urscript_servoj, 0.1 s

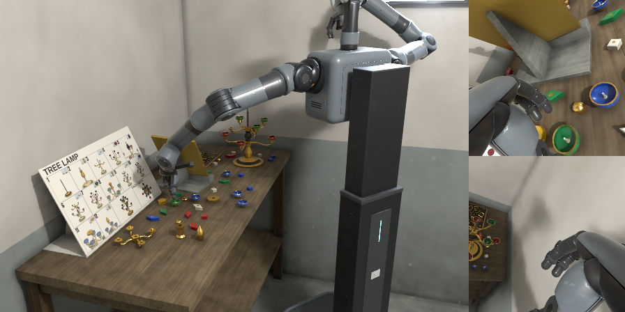R joints 25 94 28 128 104 -97 40, 422 -290 643, 0 1 -100, 99 16 1, 58, tips 17 10 123, 27 84 124, 6 84 124, -13 40 66. L joints -3 81 -31 80 124 -26 -58, 421 568 64, 0 1 -100, -94 34 0, 57, tips 17 -10 123, 27 -84 125, 6 -84 124, -13 -40 66. Torso joints 829. Base. Camera -1143 1171 810, 82 -47 -34, -50 -86 -2
servoj([0.4377, 1.6430, 0.4872, 2.2288, 1.8197, -1.6928, 0.7014]) # right
rq_move(102) # right
set_thumb([0.017, 0.010, 0.123]) # right
set_index([0.027, 0.084, 0.124]) # right
set_middle([0.006, 0.084, 0.124]) # right
set_ring([-0.013, 0.040, 0.066]) # right
servoj([-0.0600, 1.4085, -0.5428, 1.3924, 2.1598, -0.4530, -1.0124]) # left
rq_move(103) # left
set_thumb([0.017, -0.010, 0.123]) # left
set_index([0.027, -0.084, 0.125]) # left
set_middle([0.006, -0.084, 0.124]) # left
set_ring([-0.013, -0.040, 0.066]) # left
set_torso([0.829])
set_base([0.000, 0.000, 0.0000])

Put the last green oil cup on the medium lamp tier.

servoj([0.4382, 1.6441, 0.4863, 2.2288, 1.8204, -1.6920, 0.7017]) # right
rq_move(103) # right
set_index([0.027, 0.083, 0.124]) # right
servoj([-0.0429, 1.3489, -0.5516, 1.3455, 2.1324, -0.4555, -1.0340]) # left
rq_move(114) # left
set_thumb([0.017, -0.014, 0.123]) # left
set_index([0.027, -0.081, 0.125]) # left
set_middle([0.006, -0.082, 0.124]) # left
set_ring([-0.013, -0.041, 0.066]) # left
set_base([0.000, 0.000, 0.0004])
